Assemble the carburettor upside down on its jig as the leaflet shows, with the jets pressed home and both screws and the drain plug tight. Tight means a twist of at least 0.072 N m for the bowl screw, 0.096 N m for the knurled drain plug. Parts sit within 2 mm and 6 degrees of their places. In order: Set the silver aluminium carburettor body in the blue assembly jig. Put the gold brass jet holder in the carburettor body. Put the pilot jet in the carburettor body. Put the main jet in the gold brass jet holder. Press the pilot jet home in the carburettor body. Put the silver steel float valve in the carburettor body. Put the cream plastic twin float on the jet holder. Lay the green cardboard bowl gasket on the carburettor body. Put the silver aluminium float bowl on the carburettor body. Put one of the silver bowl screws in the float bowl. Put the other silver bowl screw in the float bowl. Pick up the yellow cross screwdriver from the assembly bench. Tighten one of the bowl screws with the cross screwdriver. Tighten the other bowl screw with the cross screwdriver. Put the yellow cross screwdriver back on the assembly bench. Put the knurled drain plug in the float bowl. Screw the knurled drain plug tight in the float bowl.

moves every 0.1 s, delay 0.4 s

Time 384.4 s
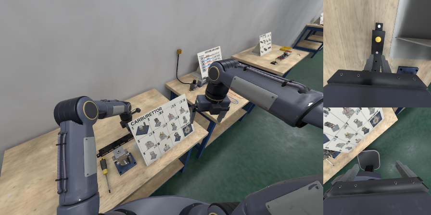C544 R547603336500600500600500506110e577537264 L448679376500600500560500420021e435569316

hold
hold
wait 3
L500502499
L500504499
L500506499
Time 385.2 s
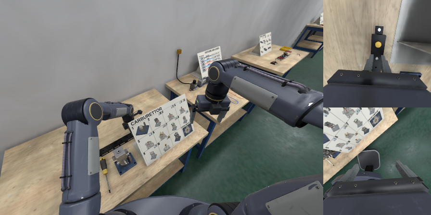C544 R547603336500600500600500506110e577537264 L449683377500600500560500420021e436573318

L499505500
hold
hold
hold
hold
hold
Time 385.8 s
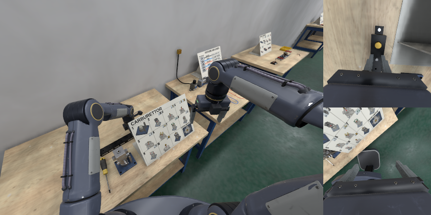C544 R547603336500600500600500506110e577537264 L449686377500600500560500420021e437574319

L500500499500500500479
hold
hold
hold
hold
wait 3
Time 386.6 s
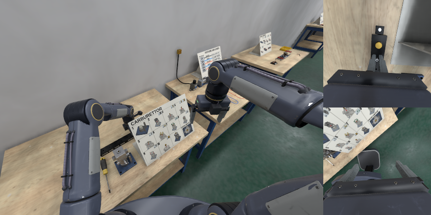C544 R547603336500600500600500506110e577537264 L449686377500600500560500420008e437575319

L500495499
L500490498
L500487499
L500488499
L500492499
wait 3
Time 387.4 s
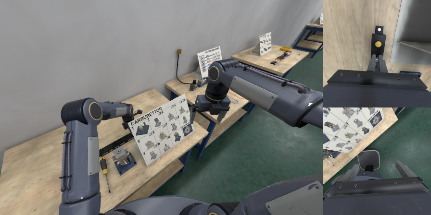C544 R547603336500600500600500506110e577537264 L449682377500600500560500420008e436573318

L496490496
L490481492
L477479482
L466485472
L460488468
L461487468
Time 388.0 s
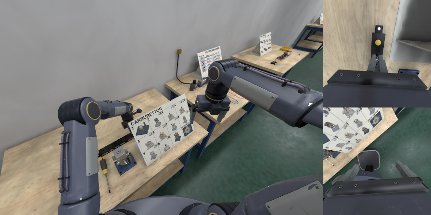C544 R547603336500600500600500506110e577537264 L448679376500600500560500420008e436571317

L467482469
L474475468
L492467472
L507459476
L517455479
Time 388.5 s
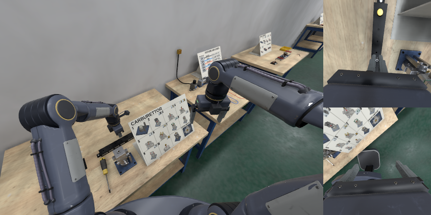C544 R547603336500600500600500506110e577537264 L431671362500600500560500420008e426560306

L519456478
L525466475
L533476471
L539489470
L539497471
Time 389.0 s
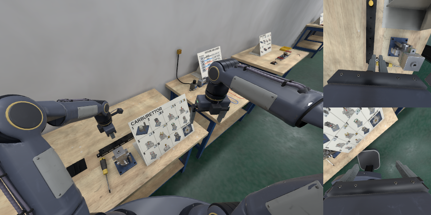C544 R547603336500600500600500506110e577537264 L430652349500600501560500420008e423547288

L532504476
L522507483
L513510490
L505510496
hold
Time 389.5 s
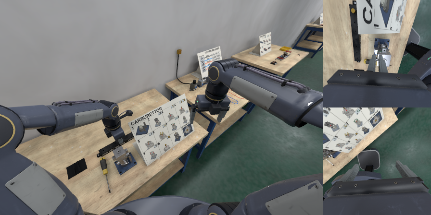C544 R547603337500600500600500506110e577537265 L448644336500600500560500420008e426540276

hold
hold
L500500498
hold
hold
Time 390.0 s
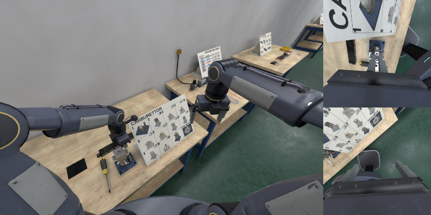C544 R547603337500600500600500506110e577537264 L452648333500600500560500420008e428540277

hold
L500504499
L500509499
L500511499
L500511499e506501508
L500511499
L501510499
L500506499
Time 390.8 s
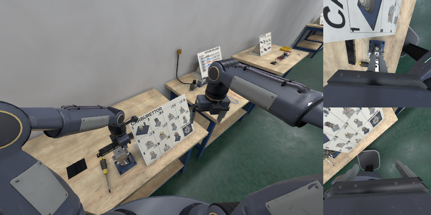C544 R547603337500600500600500506110e577537264 L452650332500600500560500420008e428540278

hold
hold
hold
hold
hold
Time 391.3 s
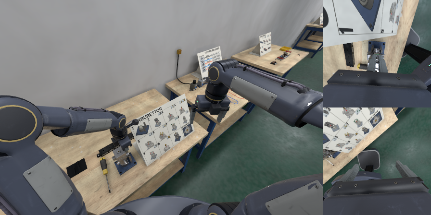C544 R547603337500600500600500506110e577537264 L452656332500600500560500420008e430541281

hold
L500501499
L500502500
L500502500
L500502500
L500502499
L500503499
L500503499
L500502499
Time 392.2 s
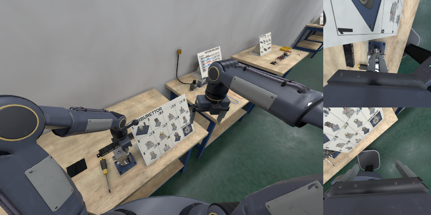C544 R547603337500600500600500506110e577537264 L452656333500600500560500420008e431542282

L500501499
hold
hold
hold
hold
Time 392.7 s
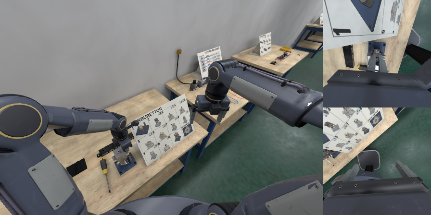C544 R547603337500600500600500506110e577537264 L452658333500600500560500420008e431542283

L499499499500500500514
L499500498500500500513
hold
hold
hold
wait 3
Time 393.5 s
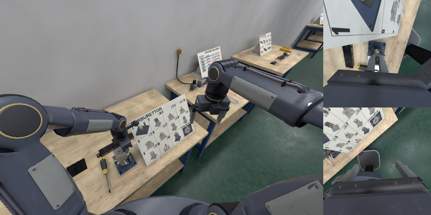C544 R547603337500600500600500506110e577537264 L452658332500600500560500420017e431542283

hold
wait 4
R500499499500500500460 L500487499
R500499499500500500460 L499474499500499500500
R500499498500500500460 L496461498500495500500
L491456497500489500500
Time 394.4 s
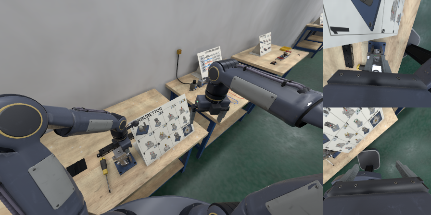C544 R547603337500600500600500506110e577537264 L452658332500600500560500420021e431542283

L488459496500484500500
R500500499500500500460 L487470494500482500500
R500500500500500500470 L487478493500480500500
L487482493500479500500
L487485493500480500500
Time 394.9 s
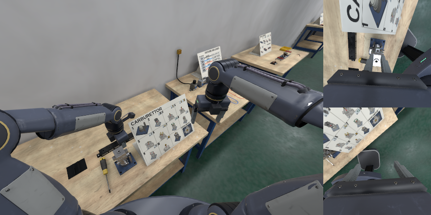C544 R547603336500600500600500506092e577537264 L450642332500600500568500427021e428539273

L487485493500480500500
L487484492500480500500
L488484493500480500500
L488484493499480500500
L488485493499480500500
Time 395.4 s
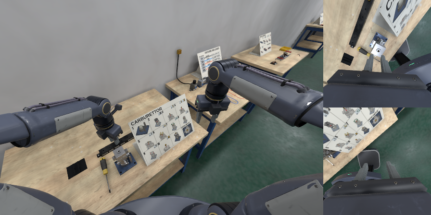C544 R547603337500600499600500506054e577537265 L443632329500600500589500455021e425537262

L487485493500480500500
L487484493500480501500
L487484492500480501500
R498500498 L487485492500480500500
R490501494500499500500 L487486493500481500500
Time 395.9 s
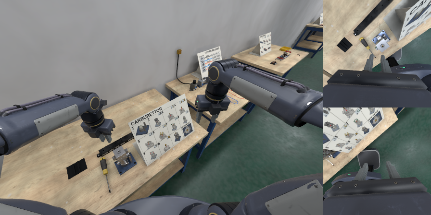C544 R547603337500600499600500506054e577537265 L437624326501600500599499490021e423536255

R480502490501498500500 L487485493500480500500
R470504485501496500500 L488485493500480500500
R463506482500495500500 L488485493500480500500
R458508480500495500500 L487485493500480500500
R458507481500495500500 L488485493500481500500
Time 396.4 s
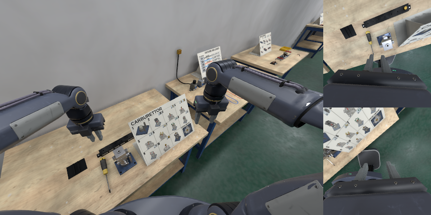C544 R544604335500600499600500507054e577537265 L430616322500600500597500525021e420537248

R456506480500495500500 L489485493500480500500
R457506480500495501500 L490486494500480500500
R458506480500495501500 L492490495500480500500
R458506479500495501500 L494492496500480500500
R457507480500494500500 L496493497500480500500
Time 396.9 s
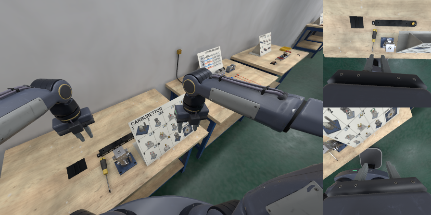C544 R525607327501600500599499516054e575537267 L424609319500600500582500558021e419537242

R457507481500494500500 L496493497500481500500
R457509482500495501500 L496494497500481500500
R457512483500495501500 L496494497500480500500
R458515485501495501500 L496493497500480500500
R458517487502496501500 L496493497500480500500
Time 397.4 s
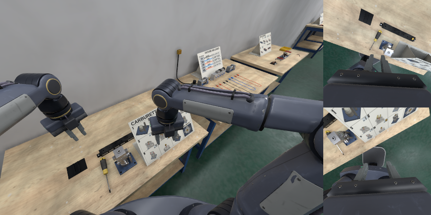C544 R502611317501600500597499525054e569537276 L420604318500600501556499583021e419538240

R458520488502496501500 L496493497500480500500
R460521490502496502500 L497493497500480500500
R460522491502495502500 L497493497500480500500
R460521491502495502500 L497493497500480500500
R459521491502496501500 L496493497500480500500
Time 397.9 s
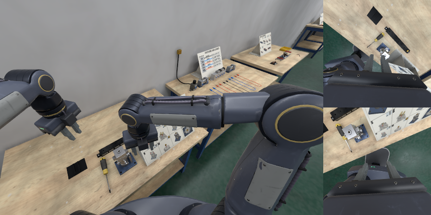C544 R480618310500600502594499533054e555539287 L418601317500600500523500597021e419538238

R459522490502496501500e460515511 L496493497500480500500
R458523490503496502500 L497493496500480500500
R459522491502496502500 L497493496500480500500
R459522491502495502500 L497493497500480501500
R461523493502495501500 L497493498500480501500
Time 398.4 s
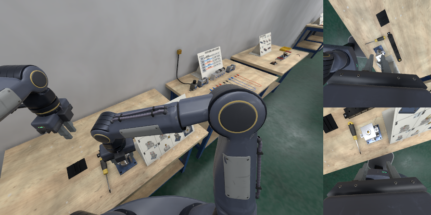C544 R459630305498600505592500540054e535543294 L415598316500600500487500599021e419538237

R464526498502496501500 L497493497500480500500
R467528504502497501500 L498493496500480500500
R471532512 L497493497500481500500
R476534517 L497493498500481500500
R480537520e477532512 L497493497500480500500
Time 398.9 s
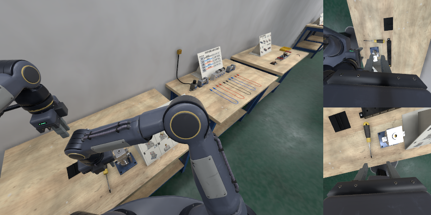C544 R438642301496600508588500547054e514553296 L413594315500600500453500588021e419538237

R483537520 L497493496500480500500
R488540517 L497493497500480500500
R493542512 L497493497500480500500
R497537507 L498494497500483500500
R499529504 L498495497500487500500
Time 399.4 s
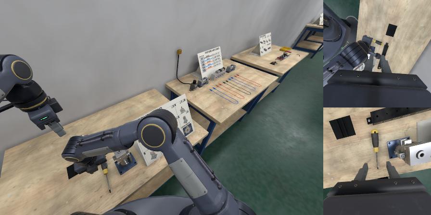C544 R424660309496600509587499549054e499567299 L411591314500600500425500566021e420538236

R500519501 L499496498500492500500
R501512500 L500498499500495500500
R501505500 L501499499
hold
hold
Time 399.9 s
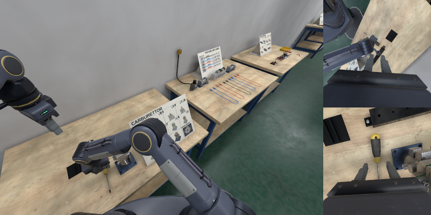C544 R421678314496600509587499549054e491580303 L409589313500600500409500542021e420538236

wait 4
R502498498 L503499499
hold
hold
hold
R501507500
